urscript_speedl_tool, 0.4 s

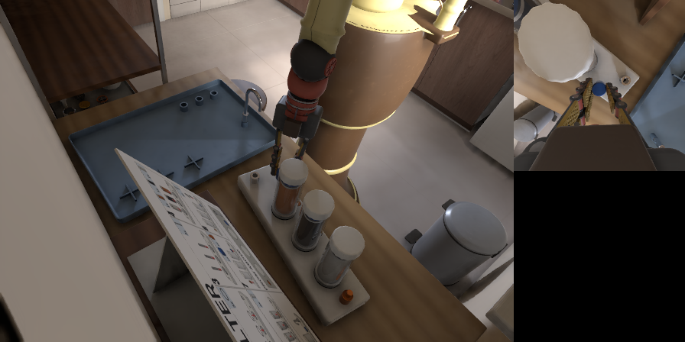R 114 618 519, -7 99 -15, -93 0 37, 28. Base. Camera 720, 6 77 64, 100 -8 0

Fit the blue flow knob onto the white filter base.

speedl(in_tool([-0.006, -0.001, 0.044, 0.00, 0.00, 0.00]), a=5)
rq_move(218)
set_base([0.000, 0.000, 0.000])
